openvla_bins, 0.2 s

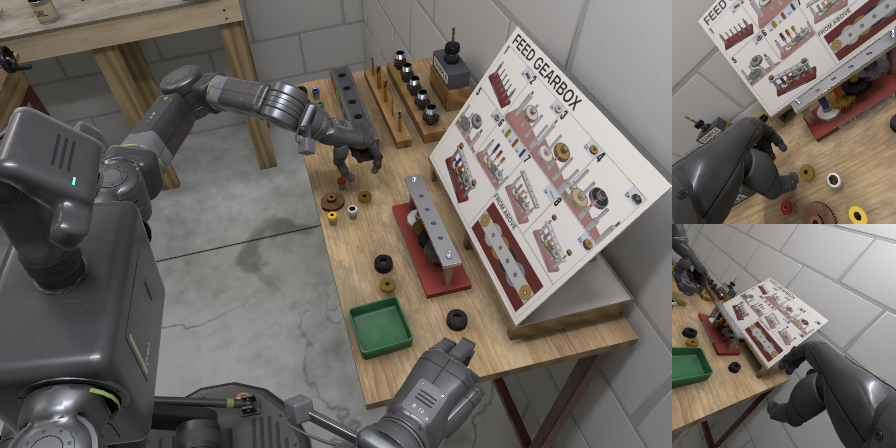R 137 198 633, 40 26 88, 49 -87 3, 51, tips 15 14 124, 23 79 126, 6 79 125, -10 40 66, -21 39 59. L 55 -107 1029, 24 65 72, -95 31 3, 21, tips 15 -21 124, 15 -72 125, 6 -43 74, -10 -40 65, -22 -39 59. Base. Camera 782, -10 -66 -74

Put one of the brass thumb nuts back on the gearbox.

128 128 128 128 128 128 134 128 128 128 128 128 128 128 128 128 128 128 128 128 128 128 129 135 134 125 105 123 63 128 128 128 128 128 128 128 128 128 128 128 128 128 128 128 128 128 128
